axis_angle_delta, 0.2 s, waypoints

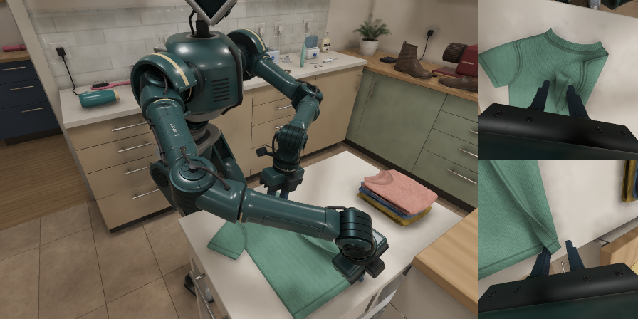R 632 -247 846, 26 38 -89, 41 79 46, 30. L 377 -177 868, -7 -14 -99, 49 86 -16, 34. Base. Camera 561 -699 1402, -41 71 -57, 87 50 0

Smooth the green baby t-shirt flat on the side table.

right position: 0.9 -0.6 0.0; rotation: -0.53 -0.74 -0.40 0.1
left position: 0.2 0.4 0.0; rotation: -0.90 0.43 0.03 1.9
base: 0.0 0.0 0.0
